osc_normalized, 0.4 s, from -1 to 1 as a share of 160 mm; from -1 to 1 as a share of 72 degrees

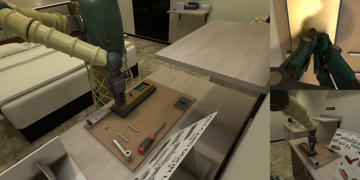R 700 -121 85, 0 0 -100, 99 14 0, 8. Base. Camera 1304 -264 620, -74 29 -61, 42 90 -9

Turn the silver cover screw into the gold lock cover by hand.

[0.073, -0.022, -0.001, 0.005, 0.000, -0.641, 1.00, 0.000, 0.000, 0.000]
